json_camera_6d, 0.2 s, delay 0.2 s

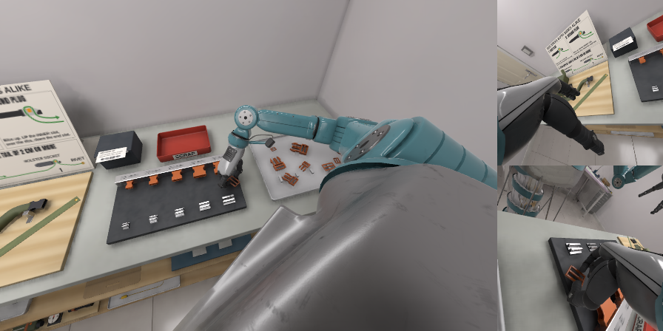R -57 53 607, 0 62 79, -63 61 -48, 12, tips 17 27 106, 17 65 108, 6 44 67. L -451 172 248, 0 62 78, 75 52 -41, 96, tips 15 12 123, 21 -106 124, 4 -106 125. Base. Head -49 52. Camera 528, 0 -62 -78
{"right": {"position": [-0.057, 0.053, 0.607], "rotation": [0.775, 0.498, -0.390, -0.632, 0.608, -0.481], "gripper": 0.012, "thumb": [0.017, 0.027, 0.106], "index": [0.017, 0.065, 0.108], "middle": [0.006, 0.044, 0.067]}, "left": {"position": [-0.451, 0.172, 0.248], "rotation": [0.660, -0.588, 0.468, 0.752, 0.516, -0.410], "gripper": 0.096, "thumb": [0.015, 0.012, 0.123], "index": [0.021, -0.106, 0.124], "middle": [0.004, -0.106, 0.125]}, "base": [0.000, 0.000, 0.000], "head": [-0.850, 0.899]}

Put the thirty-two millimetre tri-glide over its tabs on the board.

{"right": {"position": [-0.058, 0.045, 0.597], "rotation": [0.774, 0.498, -0.390, -0.633, 0.607, -0.481], "gripper": 0.010, "thumb": [0.017, 0.028, 0.105], "index": [0.017, 0.064, 0.107], "middle": [0.006, 0.044, 0.069]}, "left": {"position": [-0.451, 0.172, 0.248], "rotation": [0.660, -0.588, 0.468, 0.752, 0.516, -0.410], "gripper": 0.096, "thumb": [0.015, 0.012, 0.123], "index": [0.021, -0.106, 0.124], "middle": [0.004, -0.106, 0.125]}, "base": [0.000, 0.000, 0.000], "head": [-0.850, 0.899]}
